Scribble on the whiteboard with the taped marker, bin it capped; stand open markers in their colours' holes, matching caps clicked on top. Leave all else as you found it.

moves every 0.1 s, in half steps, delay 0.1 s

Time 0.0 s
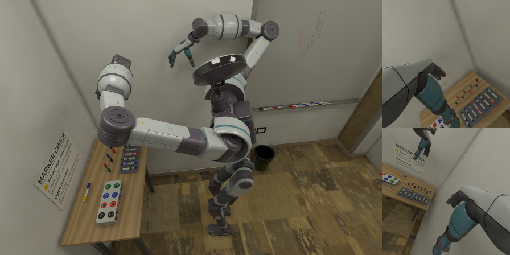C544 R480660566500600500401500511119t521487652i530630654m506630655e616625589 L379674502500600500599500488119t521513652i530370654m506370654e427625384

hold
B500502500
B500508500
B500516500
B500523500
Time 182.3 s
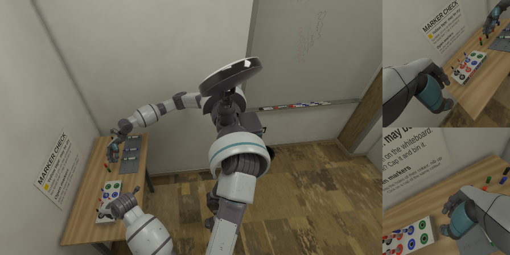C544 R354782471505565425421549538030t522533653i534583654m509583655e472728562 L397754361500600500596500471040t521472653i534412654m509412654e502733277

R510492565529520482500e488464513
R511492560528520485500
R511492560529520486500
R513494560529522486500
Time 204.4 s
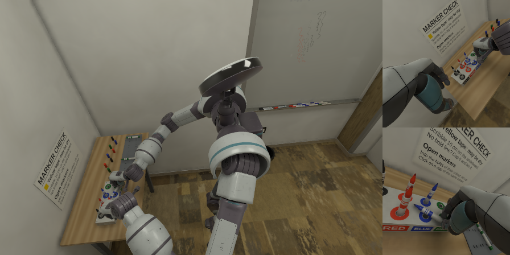C544 R366798431478597508409476535002t522546652i533569654m509569654e453746521 L397754361500600500596500471040t521472653i534412654m509412654e502733277

Rt500499500i500501500
Rt500499500m500501500
Rt500498500i500502500m500501500
Rt500498500m500502500
Rt500496500i500504500m500504500
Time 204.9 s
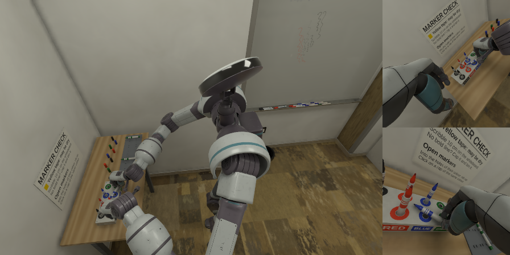C544 R366798431478597508409477535004t522545653i533570654m509570654e453746521 L397754361500600500596500471040t521472653i534412654m509412654e502733277

Rt500491500i500509500m500508500
Rt500489500i500511500m500509500
Rt500493501i500508501m500507501
hold
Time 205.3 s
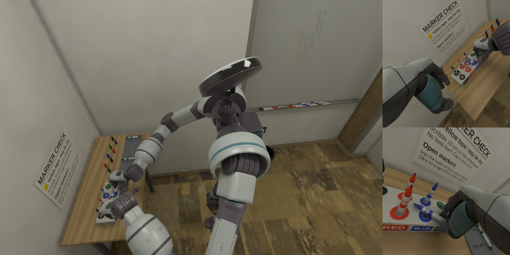C544 R366799431478597508409477535023t522536653i533580654m509579654e453746521 L397754361500600500596500471040t521472653i534412654m509412654e502733277

Ri501500500
Rm500501500
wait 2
R500496500
R500488500
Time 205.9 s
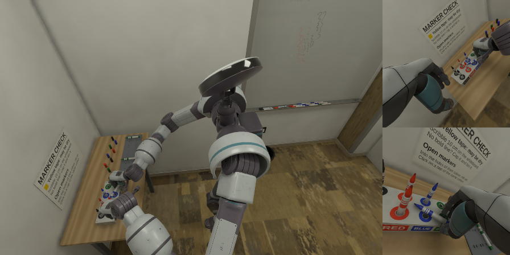C544 R366798431478597508409477535026t522534654i534581654m509581654e453746521 L397754361500600500596500471040t521472653i534412654m509412654e502733277

R500470500
R500450500
R500428500e481474507
R500420500e478470509
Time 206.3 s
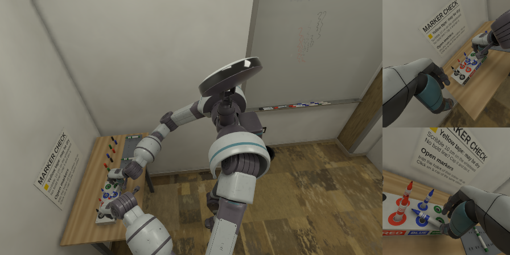C544 R366790431478597508409476535026t522534654i534581654m509581654e452745522 L397754361500600500596500471040t521472653i534412654m509412654e502733277

R499446498e486480503
R500484500
hold
hold
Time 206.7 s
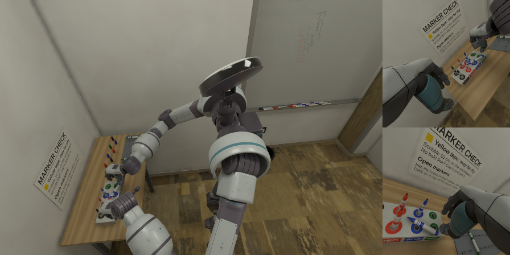C544 R366781431478597508409476535026t522534654i534581655m509581654e449740523 L397754361500600500596500471040t521472653i534412654m509412654e502733277

R497476497499500496500t500499500i500502500m500501500
R493448492496500491500t500498500m500502500
R482422481494500485500e466468479
R474424472493500481500e457464467
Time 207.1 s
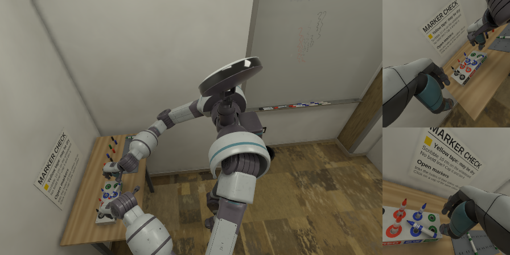C544 R365774430483598507408481535029t522533654i534583655m509583654e448739523 L397754361500600500596500471040t521472653i534412654m509412654e502733277

R468478467492500480500
R473548470492500480500
R485570482494500485500
R492550497497500493500
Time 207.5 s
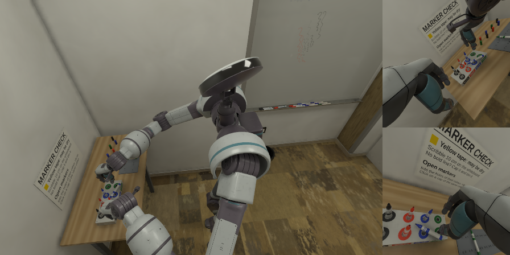C544 R360774423498600501407497536030t522533654i534583655m509583654e442736514 L397755361500600500596500471040t521472653i534412654m509412654e502733277

R499524503499500496500
R503510501
hold
hold
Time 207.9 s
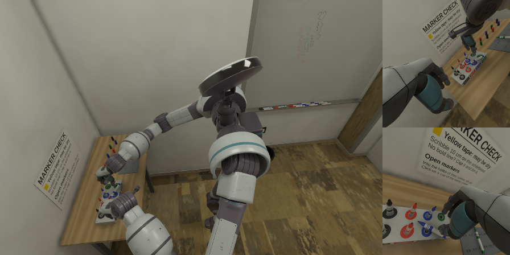C544 R360778423500600500407500536030t522533654i534583655m509583654e443738513 L397754361500600500596500471040t521472653i534412654m509412654e502733277

R502530495t500502500i500498500m500498500e504506500
R507558491t500505499i499499500e511518496
R510576492t500502500e519528493
R506574493i500499500e519526493
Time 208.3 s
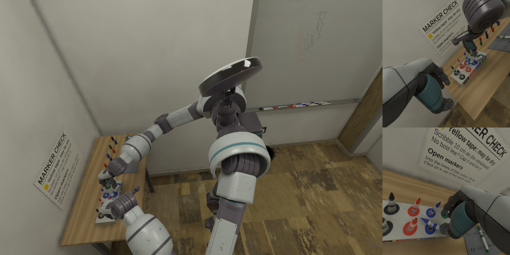C544 R361787421501600500407501536026t522535653i534582655m509582654e444740512 L397754361500600500596500471040t521472653i534412654m509412654e502733277

R503562497e515520494
R502552499
R500534500
R500522500
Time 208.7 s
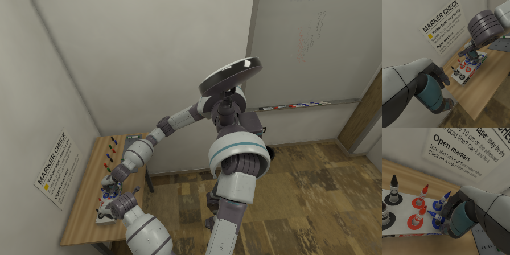C544 R361799421500600500407500536026t522535653i534581655m509581654e447745510 L397754361500600500596500471040t521472653i534412654m509412654e502733277

hold
hold
hold
Rt500499500
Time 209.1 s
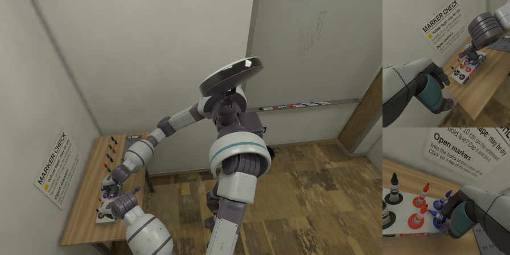C544 R361800421500600500407500536025t521536653i534581655m509581654e448745510 L397754361500600500596500471040t521472653i534412654m509412654e502733277

Rt500501500i500499500m500498500
Rt500505500i500495500m500495500
R501508502t500504500
Rt500505500i500495500m500495500
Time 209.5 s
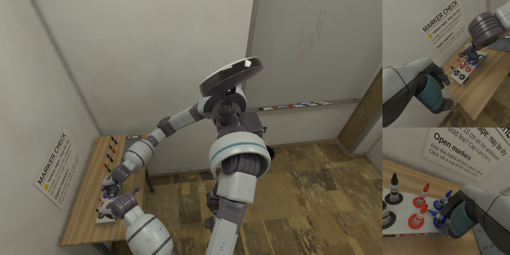C544 R362800420501600499407501536022t521536653i534578655m509578655e448745510 L397754361500600500596500471040t521472653i534412654m509412654e502733277

Rt500505500i500495500m500495500
Rt500506500i500495500m500495500
R497508503t500507500i500495500m500495500
Rt500508499i500495500m500495500
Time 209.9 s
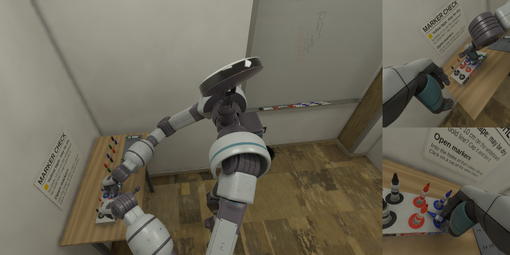C544 R362800420501600499407501536014t521538654i534572655m509572655e448746510 L397754361500600500596500471040t521472653i534412654m509412654e502733277

Rt500504499i500494500m500495500
Rt501509498i499498499m499498499
R499506503t501515496i498496498m499496497
R501502502t502522493i498494497m499494496
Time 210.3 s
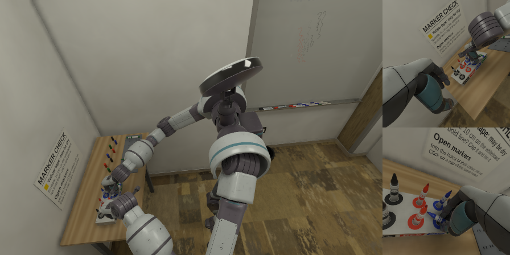C544 R361800421500600500407501536011t521538654i534569655m509570655e448745510 L397754361500600500596500471040t521472653i534412654m509412654e502733277

R501496502
R498488501t502520494i499491497m499492496
R498480501m499491496
R502476499
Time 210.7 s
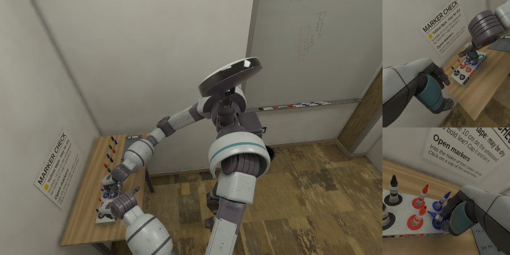C544 R361798421500600500407500536009t521542654i534571655m509571655e447745510 L397754361500600500596500471040t521472653i534412654m509412654e502733277

R503484501
hold
hold
hold
R500488500496498500500t502518495i498492497m500492497
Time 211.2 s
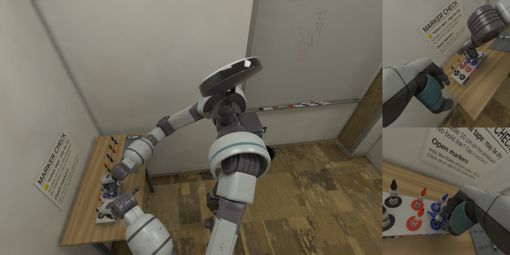C544 R361795421500600500407500536008t521541654i534570655m509571655e447744511 L397754361500600500596500471040t521472653i534412654m509412654e502733277

R500476500489496498500t502516495i498493497m500493497e502490523
R498476505480490497500t502514496
R498484507470486495500t501513496
R501492508466484494500t501512497i499493498m499494497
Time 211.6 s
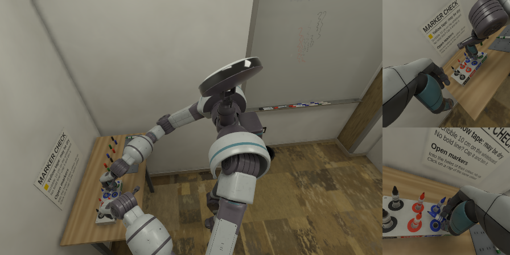C544 R361791421501600492405504532009t521541654i534571655m509571655e448743515 L397754361500600500596501471040t521472653i534412654m509412654e502733277

R499490509464484495500i499494498
R498490507462486496500t501512497
R498492507463486497500m500495498
R500492506463486497500e533504545
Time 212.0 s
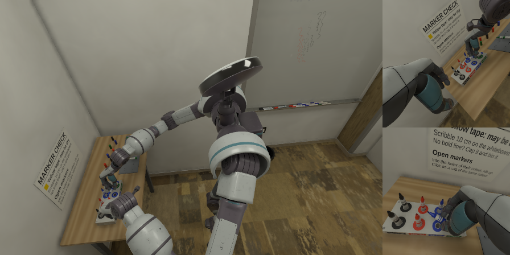C544 R361789421508594467403514519009t521541654i534570655m509570654e454744526 L397754361500600500596500471040t521472653i534412654m509412654e502733277

R500490506461488498500t501512497e531502541
R498488507461490498500
R498490507461490498500
R498490507460490501500i499495499
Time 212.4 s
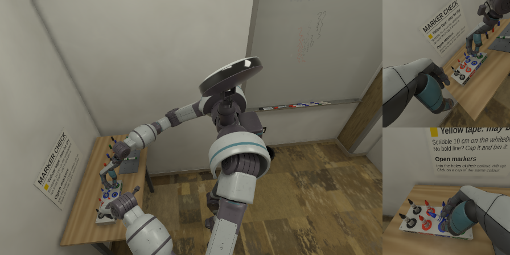C544 R361786421513582444402519505009t521541654i534570655m510571655e461745534 L397754361500600500596500471040t521472653i534412654m509412654e502733277

R500490504460492503500
R501490504460494503500
R503490501460496503500
R503490501460498503500
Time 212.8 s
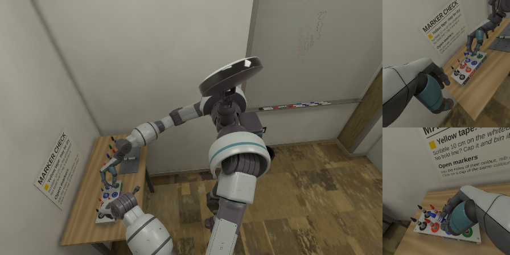C544 R362782421517563424402517493009t521541654i534570655m510571655e467748538 L397754361500600500596500471040t521472653i534412654m509412654e502733277

R504492499460498503500
R505506496459502505500
R506518493460504507500
R507528495462508506500
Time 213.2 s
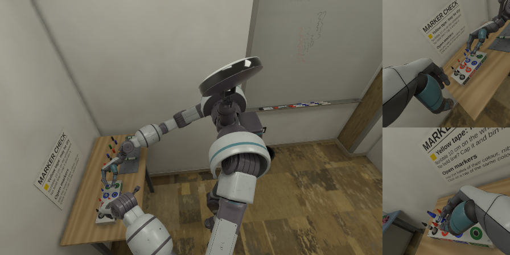C544 R362779420516540410401512487009t521541654i534570655m510571655e474755537 L397754361500600500596500471040t521472653i534412654m509412654e502733277

R504530499462510506500
R504534500462512506500
R506532498464516508500
R506526498474514506500
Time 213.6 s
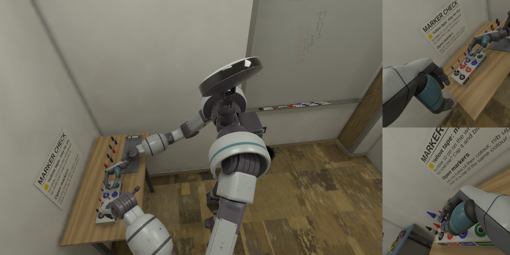C544 R362784420509514401400503491009t521541654i534570655m510571655e487771522 L397754361500600500596500471040t521472653i534412654m509412654e502733277

R504518499482510503500
hold
hold
R500502500
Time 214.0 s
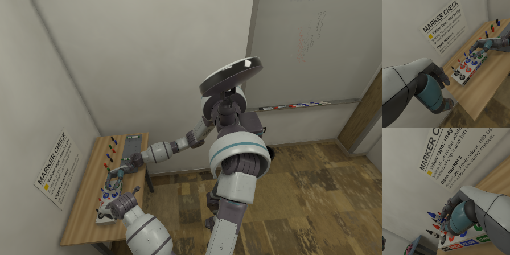C544 R363787420501500400400500499009t521541654i534570655m510571655e495779510 L397754361500600500596500471040t521472653i534412654m509412654e502733277

hold
Rt502511497i499495498
hold
R498500501497502499500
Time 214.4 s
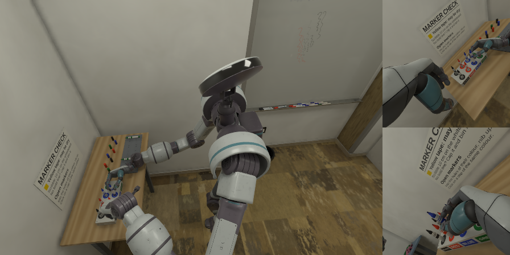C544 R363787420501500400400500499009t521541654i534570655m510571655e495779510 L397754361500600500596500471040t521472653i534412654m509412654e502733277

R492500501496502495500
R492502501496500495500
R496504501
R500510500
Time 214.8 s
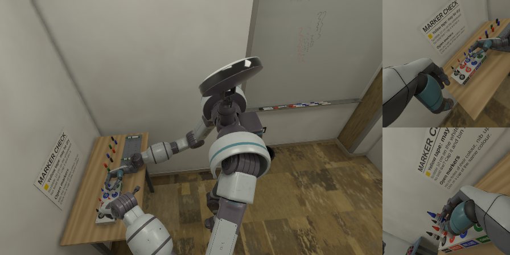C544 R361787420501498400400502499009t521541654i534570655m510571655e495779509 L397754361500600500596500471040t521472653i534412654m509412654e502733277

R500508500
R500508500
R500512500
R500514500
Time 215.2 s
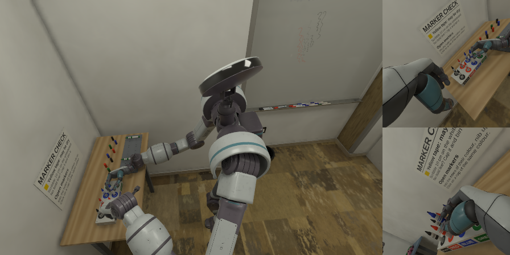C544 R362789420501498400400502499009t521541654i534570655m510571655e495779508 L397754361500600500596500471040t521472653i534412654m509412654e502733277

R498512501
R500512500504500500500
R500510500511500500500
R500508500515500500500
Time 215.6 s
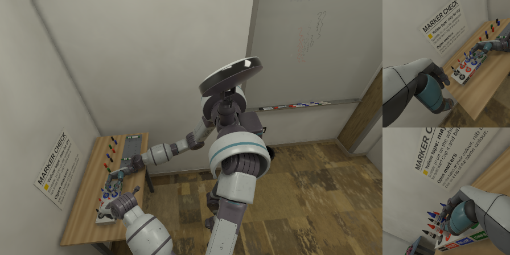C544 R361792420501499400400502499009t521541654i534570655m510571655e495780506 L397754361500600500596500471040t521472653i534412654m509412654e502733277

R501506502513500499500
R500506500
R498504501503500501500
R500500500
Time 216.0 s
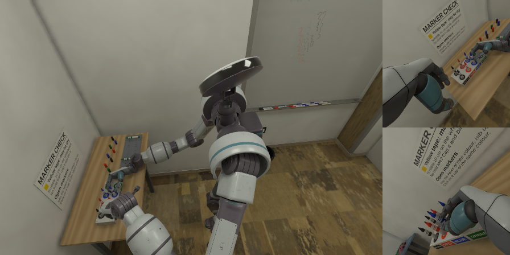C544 R361793420501507400400503499008t521541654i534570655m510570655e494778511 L397754361500600500596500471040t521472653i534412654m509412654e502733277

hold
hold
hold
Rt501508498i499496498m499496498
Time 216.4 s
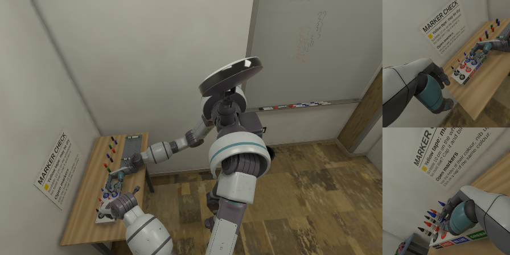C544 R361794420501507400400502499008t521541654i534570655m510570655e494778511 L397754361500600500596500471040t521472653i534412654m509412654e502733277

Rt500503499i500499499m500499499
Rt500499500i500501500m500501500
hold
Rt500499500i500501500m500501500
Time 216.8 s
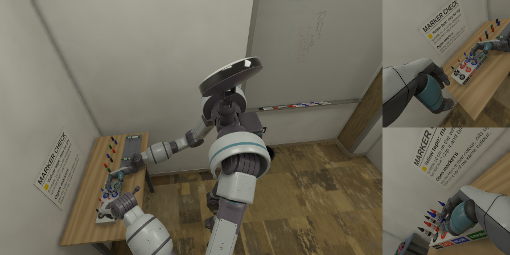C544 R361794420501507400400502499011t521540654i534571655m510571654e494778511 L397754361500600500596500471040t521472653i534412654m509412654e502733277

Rt500499500i500501500m500501500
Rt500497500i500503500m500503500
Rt500495499i500507500m500507500
Rt500493499i500510500m500510500
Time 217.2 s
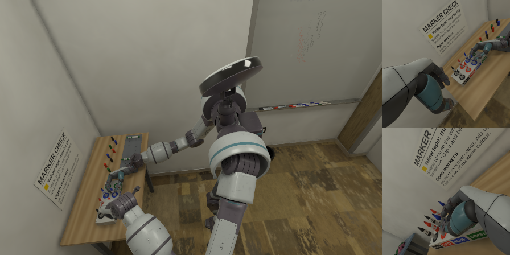C544 R361794420501507400400502499015t521538654i534573655m510573655e494778511 L397754361500600500596500471040t521472653i534412654m509412654e502733277

Ri500509500m500509500
Rt501497500
hold
hold
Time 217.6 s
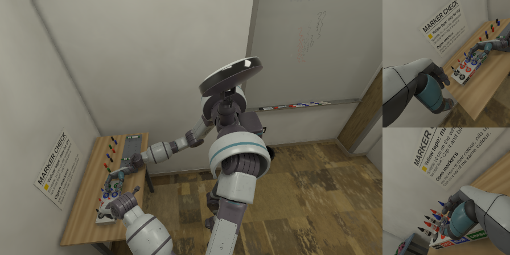C544 R361794420501507400400502499031t522532653i534583655m510583655e494778511 L397754361500600500596500471040t521472653i534412654m509412654e502733277

R499500503t500501500
R500498504
R500482517501500497500e495488532
R501466530502498493500e492478557
R498460539504498483500e480458585
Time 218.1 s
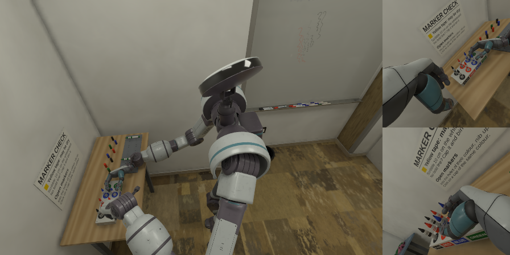C544 R361791423501508400400503499030t522533653i534583655m510584655e494777514 L397754361500600500596500471040t521472653i534412654m509412654e502733277

R501472540508496471500e467436607
R498476539510498464500
R499486535511498463500
R499490535511498463500
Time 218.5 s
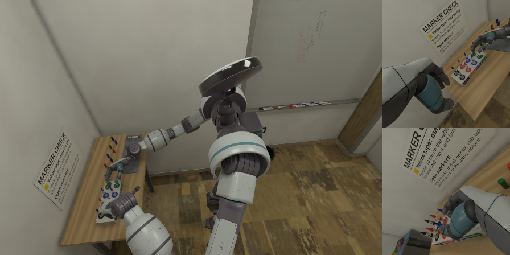C544 R362785431505513401403525499030t522533653i534583655m510584655e487764534 L397754361500600500596500471040t521472653i534412654m509412654e502733277

R499488537511498463500
R500488539514500464500
R501490540516502464500
R500492543517502466500
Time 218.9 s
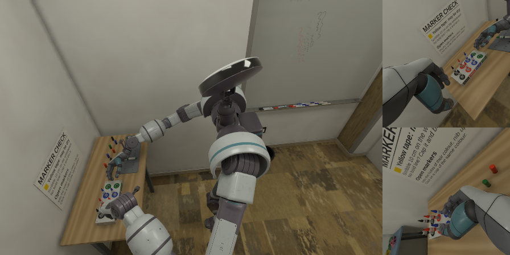C544 R362784439509520402414550502030t522533653i534583655m510584655e479749549 L397754361500600500596500471040t521472653i534412654m509412654e502733277

R500492543517502466500
R500492543519504467500
R500492543522504468500
R500492545523506470500
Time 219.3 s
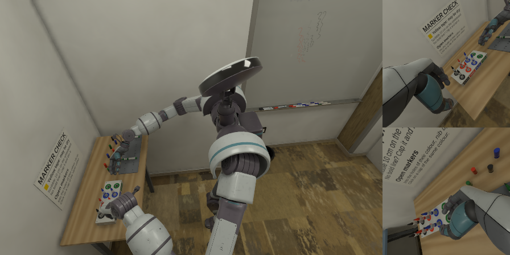C544 R362783448512529405429570513030t522533653i534583655m510584655e474737556 L397754361500600500596500471040t521472653i534412654m509412654e502733277

R501492547523506470500e472450515
R500492549525508471500
R500492549528508474500
R502492549530508478500
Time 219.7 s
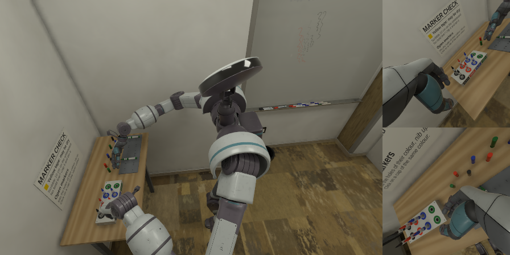C544 R362782459514543411448580530030t522533653i534583655m510584655e469727560 L397754361500600500596500471040t521472653i534412654m509412654e502733277

R503490551531510479500
R502490549532510483500
R501490547535510484500
R502492544536512488500
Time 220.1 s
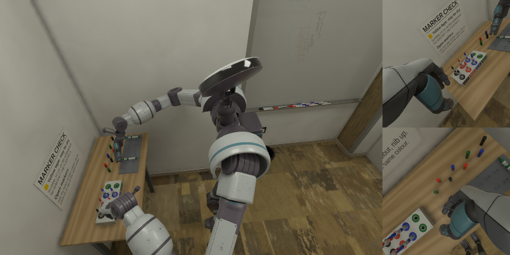C544 R363781471514560421462577552030t522533653i534583655m510584655e464719561 L397754361500600500596500471040t521472653i534412654m509412654e502733277

R502492544535512491500
R503492542536510492500
R503492540537510496500
R502494538538510498500e477476492
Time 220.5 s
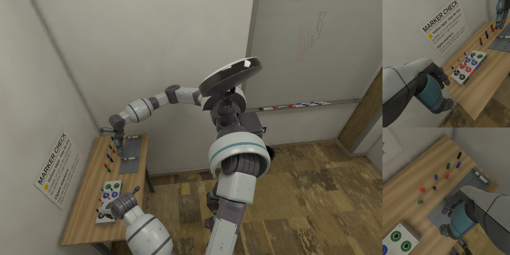C544 R363780482511578438473562574030t522533653i534583655m510584655e461713561 L397754361500600500596500471040t521472653i534412654m509412654e502733277

R503498535538510498500e476478488
R504500533539508500500
R503504531537508501500
R503510529537508501500
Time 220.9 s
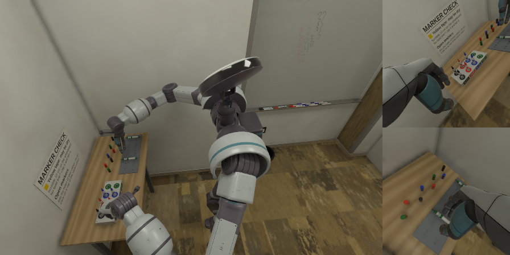C544 R364780492506592462480539590030t522533653i534583655m510584655e457709559 L397754361500600500596500471040t521472653i534412654m509412654e502733277

R502514523537508503500
R503524512538510504500
R503532501536508503500
R500528496529506502500
